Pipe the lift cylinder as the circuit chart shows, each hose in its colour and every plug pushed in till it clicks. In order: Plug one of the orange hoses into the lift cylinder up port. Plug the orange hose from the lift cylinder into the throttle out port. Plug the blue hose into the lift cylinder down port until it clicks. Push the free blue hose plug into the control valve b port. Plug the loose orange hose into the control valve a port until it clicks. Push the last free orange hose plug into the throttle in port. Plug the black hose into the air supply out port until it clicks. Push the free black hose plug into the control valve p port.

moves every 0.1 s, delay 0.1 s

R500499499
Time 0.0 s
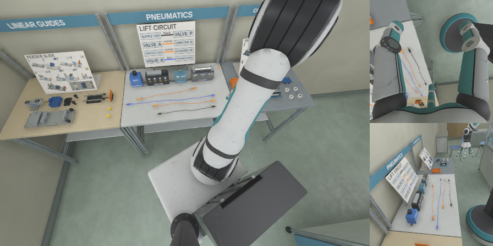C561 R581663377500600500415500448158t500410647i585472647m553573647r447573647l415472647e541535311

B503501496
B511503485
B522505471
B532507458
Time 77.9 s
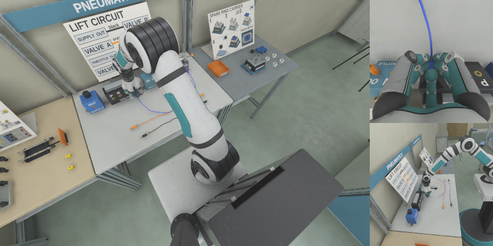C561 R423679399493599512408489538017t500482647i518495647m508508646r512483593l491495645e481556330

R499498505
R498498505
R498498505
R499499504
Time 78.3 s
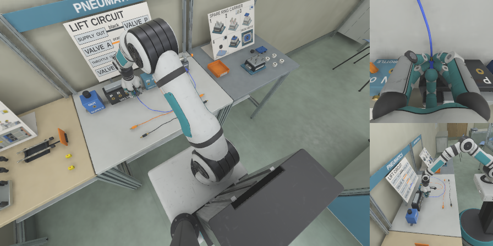C561 R422679401493599512408489538017t500482647i518495647m508508646r512483593l491495645e481557331

hold
R500499501
R500499501
hold
hold
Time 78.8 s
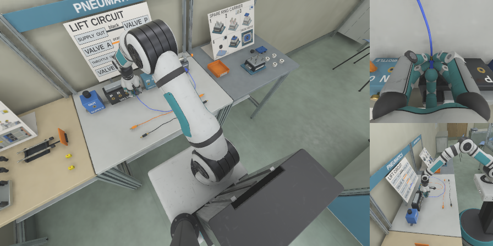C561 R422679402493599512408489538017t500481647i518494647m509507646r512483593l492494645e480558332

R500499502
R499498503
R498498504t500501499
R498498505t500502498
R498497505t500504497i498502499
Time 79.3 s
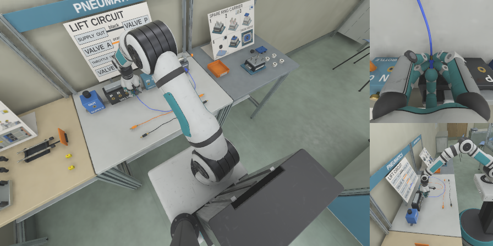C561 R421679403493599511408489538018t500481647i518494647m509506645r512483593l492493645e480558332

R498497504t500506496i497502499
Rt500507495i496503498m489494493
Rt500509496i495504498
R500499502
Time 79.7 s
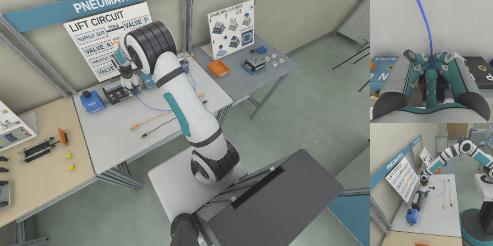C561 R421679404493599511408489538017t500482645i518494647m509506645r512483593l492493645e480559333

R501499500
R501499499
R502499499
hold
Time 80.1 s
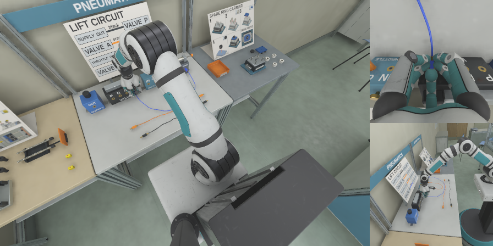C561 R421679404493599512408489538016t500484645i518496647m509507646r512483593l492495645e480559332

hold
Rt500496503i500497500m503505500l495498500
Rt500493503i500496499m504506500l493498500
Rt500492504i500495499m504506500
R501499499t500495502i499496498m505506500l493498500
